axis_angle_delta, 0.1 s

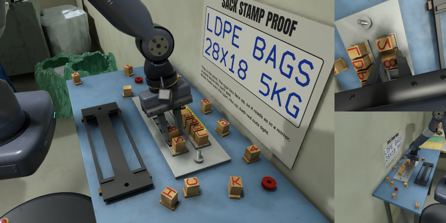R 486 -80 48, 15 -16 -98, -97 -21 -11, 25. Camera 387 -552 460, 15 80 -59, 98 -18 -1

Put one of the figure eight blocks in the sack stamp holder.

position: 0.0 -0.1 -0.3; rotation: 0.73 0.69 0.00 3.8; gripper: 1.4
